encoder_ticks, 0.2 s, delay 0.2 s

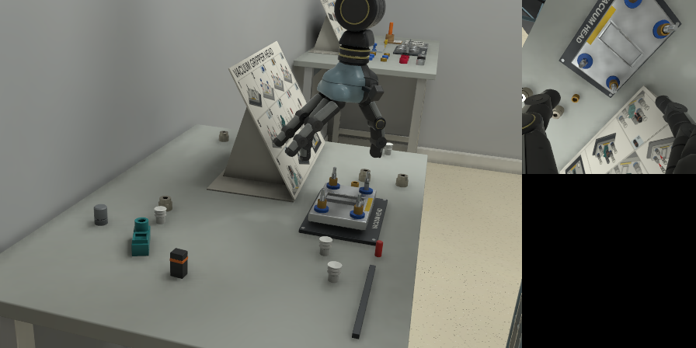R joints -1 76 2 136 1 -33 -44, 357 25 116, 3 2 -100, 71 71 3, 138, tips 0 -82 176, 30 124 157, 0 79 178, -30 125 157. Torso joints 909. Base. Camera 49 1141 488, 37 -86 -35, -91 -41 5
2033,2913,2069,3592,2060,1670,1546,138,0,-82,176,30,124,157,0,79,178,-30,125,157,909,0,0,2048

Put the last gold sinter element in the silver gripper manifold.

2181,2937,2132,3611,2172,1615,1698,111,0,-71,176,30,124,157,0,62,178,-30,124,158,910,0,0,2048
